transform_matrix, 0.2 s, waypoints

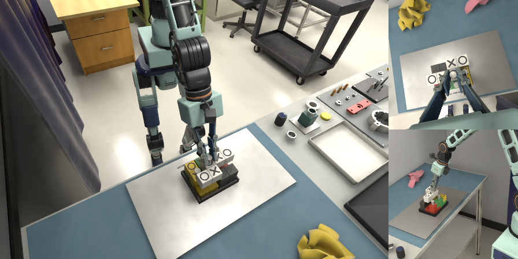R 624 -56 1015, 38 7 -92, 19 -98 0, 17. Camera 929 -238 1546, -59 26 -77, 35 94 4
matrix: 0.908 0.186 0.375 0.624 0.171 -0.983 0.073 -0.056 0.382 -0.002 -0.924 1.015; gripper: 0.017

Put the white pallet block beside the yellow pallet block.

matrix: 0.908 0.186 0.376 0.623 0.170 -0.983 0.074 -0.056 0.384 -0.003 -0.924 1.010; gripper: 0.000
